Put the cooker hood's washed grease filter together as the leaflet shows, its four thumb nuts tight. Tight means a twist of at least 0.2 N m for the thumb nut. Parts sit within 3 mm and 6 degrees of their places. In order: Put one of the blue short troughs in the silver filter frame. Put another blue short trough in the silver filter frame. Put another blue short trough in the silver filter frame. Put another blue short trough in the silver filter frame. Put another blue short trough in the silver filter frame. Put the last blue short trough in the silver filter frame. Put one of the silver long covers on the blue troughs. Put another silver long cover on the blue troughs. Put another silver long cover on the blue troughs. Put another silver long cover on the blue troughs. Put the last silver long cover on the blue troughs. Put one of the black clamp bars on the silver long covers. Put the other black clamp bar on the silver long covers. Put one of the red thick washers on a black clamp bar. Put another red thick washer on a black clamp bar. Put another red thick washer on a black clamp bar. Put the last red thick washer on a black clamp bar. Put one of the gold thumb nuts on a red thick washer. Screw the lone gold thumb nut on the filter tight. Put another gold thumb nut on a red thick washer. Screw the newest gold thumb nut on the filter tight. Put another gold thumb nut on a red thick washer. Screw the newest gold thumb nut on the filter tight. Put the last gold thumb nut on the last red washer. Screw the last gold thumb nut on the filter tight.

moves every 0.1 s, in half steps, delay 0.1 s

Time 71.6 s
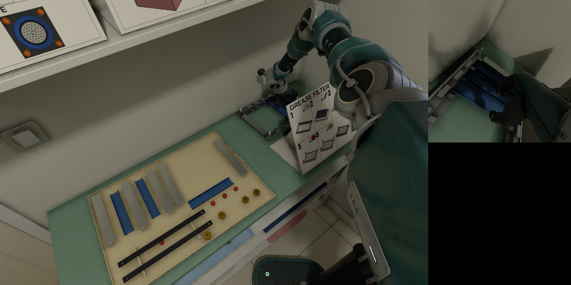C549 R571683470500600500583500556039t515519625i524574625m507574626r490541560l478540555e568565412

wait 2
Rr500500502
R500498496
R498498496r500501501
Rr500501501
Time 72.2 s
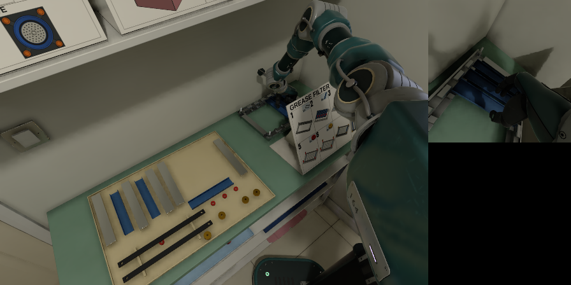C549 R570683470499600500583501556039t515520625i524574625m507574625r490539565l478539559e568565412

hold
hold
R492502508
R483506522
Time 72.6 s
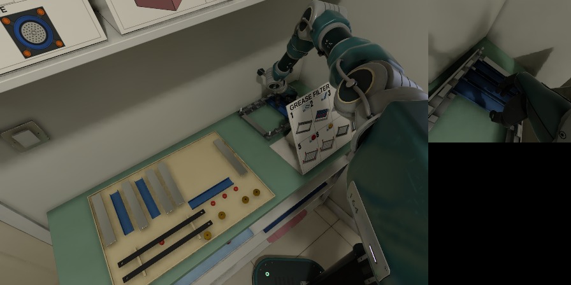C549 R570683470499600500583501556039t515520625i524574625m507574625r490540566l478539559e568565412

R477510533
R477514533
R483514524
R490512512
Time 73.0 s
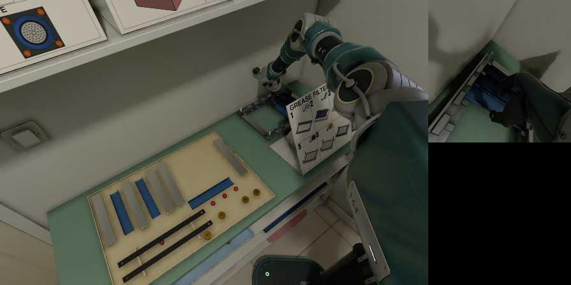C549 R565686478499600499583501556039t515520625i524574625m507574625r490540566l478539559e563572412

R496510502
R500510498
hold
hold
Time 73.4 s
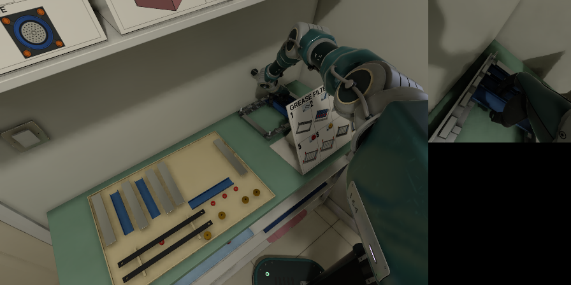C549 R564688479500600500583501556038t515520625i524573625m507574625r490540566l478539559e561577411

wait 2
R500498494
R498498494i500501501
R498498492
R498498492
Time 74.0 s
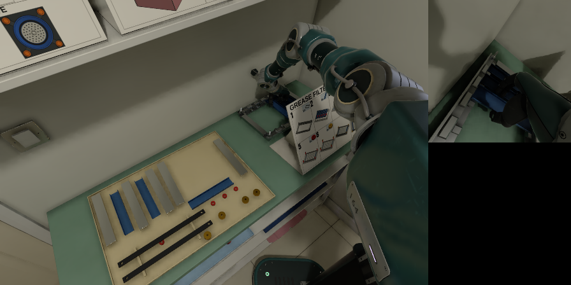C549 R564688479500600500583500556039t515520625i524574625m507574625r490540566l478539559e561577411

R498500492
R498500492i500499500
R496500492
R502498496500500500500i499498500
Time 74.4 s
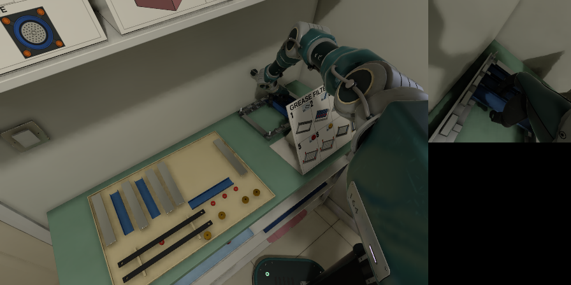C549 R564688479500600500583500556040t515520625i524575626m507574625r490540566l478539559e561577411

Ri499497499
hold
hold
Ri500501500
Ri501501500
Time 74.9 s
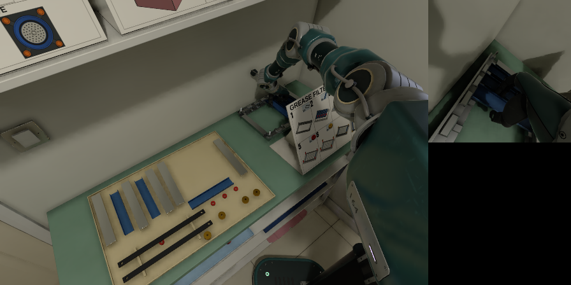C549 R564688479500600500583500556038t515520625i523573625m507574625r490540566l478539559e561577411

R500498496
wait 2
R500498494
hold
R498496494
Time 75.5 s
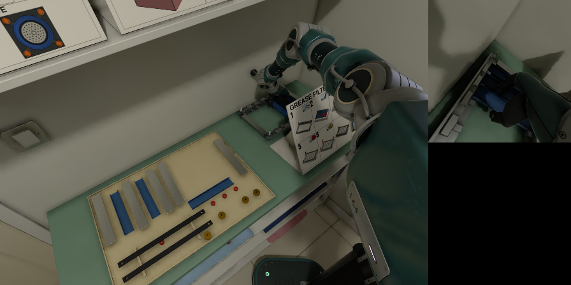C549 R564689479500600500583500556038t515520625i524573625m507574625r490540566l478539559e560577411

hold
hold
hold
R500498496
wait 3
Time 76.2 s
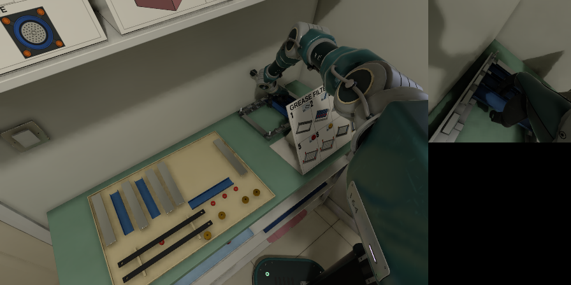C549 R563689479500600500583500556038t515520625i524573625m507574625r490540566l478539559e560577411

hold
R500498494
hold
R500496494
R498496494
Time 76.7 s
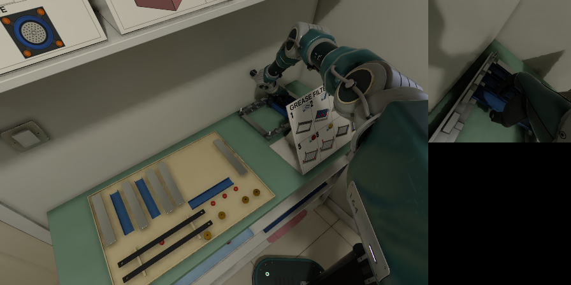C549 R563689478500600500583500556038t515520625i524573625m507574625r490540566l478539559e560577411

R498496494
hold
hold
R500484486t500499500i500502500m500501500
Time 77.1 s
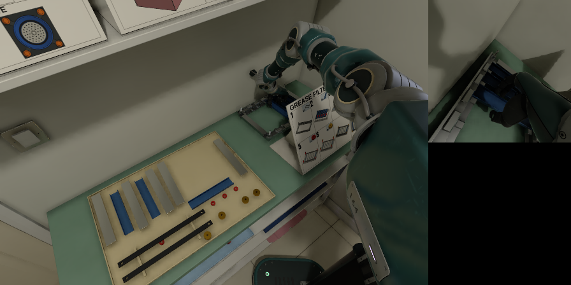C549 R563688478500600500583500556038t515520625i524573625m507574625r490540566l478539559e560577411

R497468476t500498500m500502500
R493454458i500502500
R487450440
R470458431500498500500
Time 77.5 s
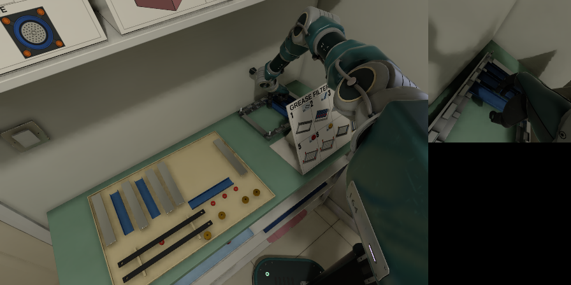C549 R561682472500600500583500556042t515518625i524575625m507576625r490540566l478539559e565569412

R454472431500496500500
R442488433498494500500
R436496433498494500500
R434498433500492500500
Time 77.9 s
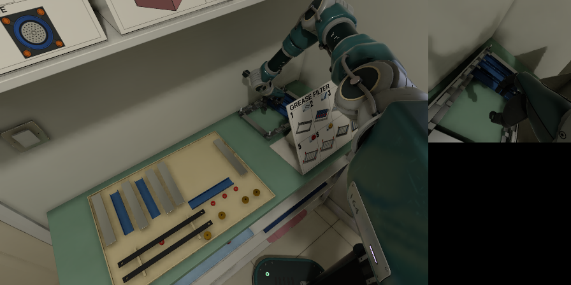C549 R551677458500600500581500559042t515518625i524575625m507576625r490540566l478539559e570561412

R436496433500492500500
R438496433500492500500
R438496433500492500500
R437498435500492500500
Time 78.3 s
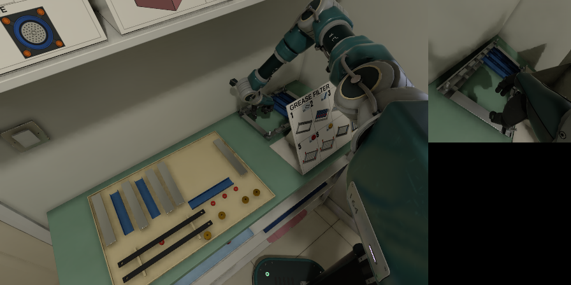C549 R537676445500600501577500564042t515518625i524575625m507576625r490540566l478539559e568563412

R437498437500492500500
R437498439500492500500
R437496439498492500500
R441496437498490500500
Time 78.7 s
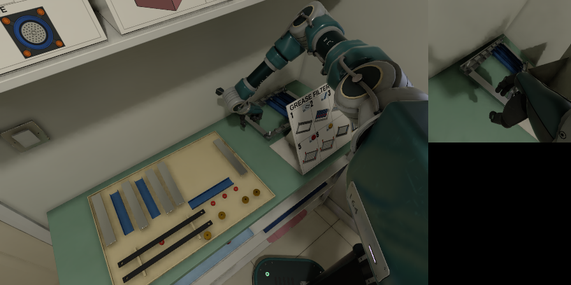C549 R523675432500600501573499568042t515518625i524575625m507576625r490540566l478539559e563567412

R447498437500484500500
R461502437500476500500
R471502439500470500500
R479502440500468502500
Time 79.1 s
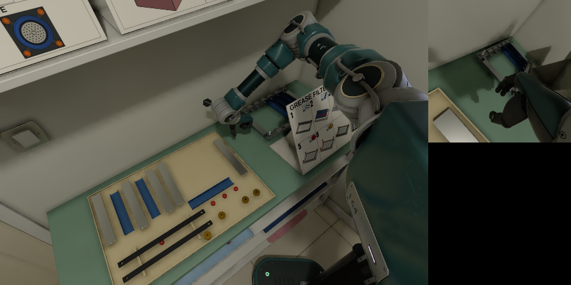C549 R513675419500600500563500578042t515518625i524575625m507576625r490540566l478539559e557573411

R481504442500466502500
R479504442500466500500
R477502443500466500500e480510496
R477500441500466500500
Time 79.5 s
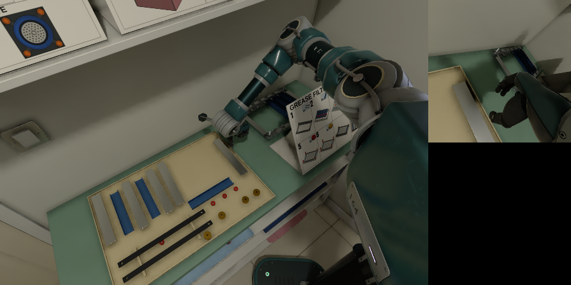C549 R508676407500600500542500591042t515518625i524575625m507576625r490540566l478539559e555575411

R477500443500466500500
R481504442500466500500
R479504444500468502500
R479504444500466500500
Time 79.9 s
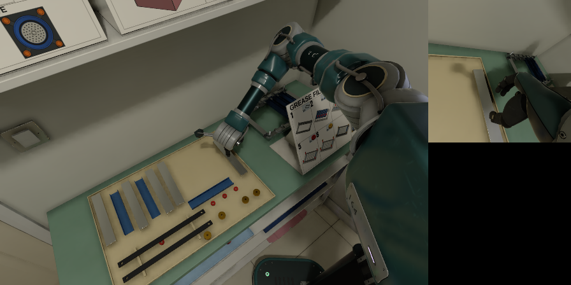C549 R502677395500600500518500598042t515518625i524575625m507576625r490540566l478539559e550578410

R479504444500466500500
R479504440500466500500
R479504440500466500500
R477502441500466500500
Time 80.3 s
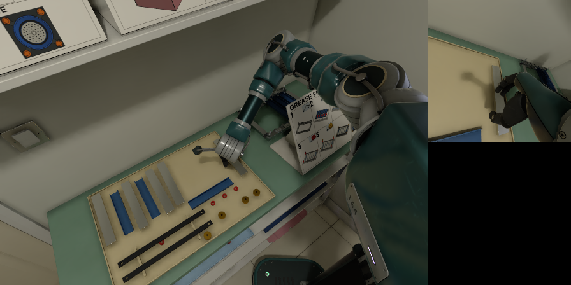C549 R497678383500600500493500600042t515518625i524575625m507576625r490540566l478539559e545583408

R477500441500468502500
R477500441500468502500
R477502441500466500500
R477504441500466500500
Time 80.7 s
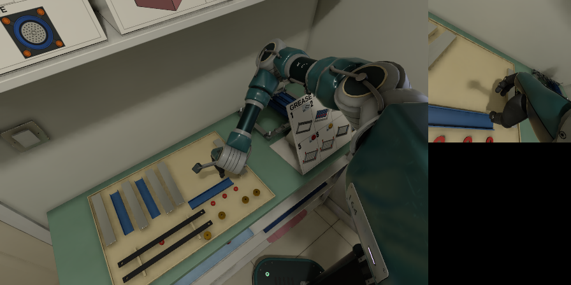C549 R492678371500600500469500595042t515518625i524575625m507576625r490540566l478539559e540587405

R477504443500468500500
R477512447500472500500
R477522451498478500500
R481526464498486502500
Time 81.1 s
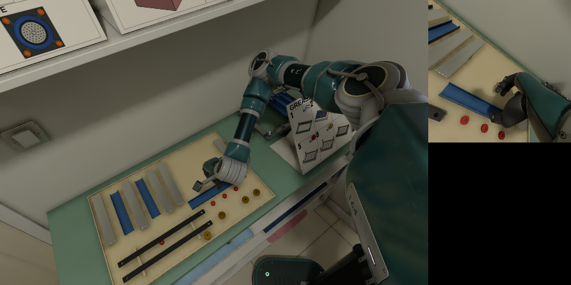C549 R486681359500600500448500585042t515518625i524575625m507576625r490540566l478539559e534591401

R487524478
R496514490500500500500
hold
hold
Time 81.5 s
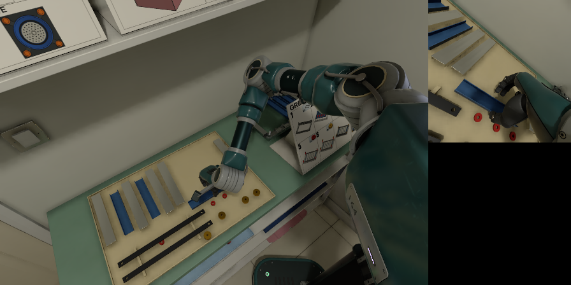C549 R484685356500600500445500583042t515518625i524575625m507576625r490540566l478539559e531595398

hold
hold
hold
R502500500
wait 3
R504502498
R504506498
R502512496502498500500
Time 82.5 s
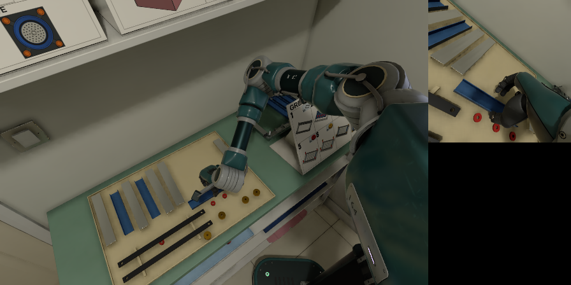C549 R484685356500600500445500583042t515518625i524575625m507576625r490540566l478539559e531595398

R502516496
R502518496e490502492
R502518496e488500492
R500514496e492500494
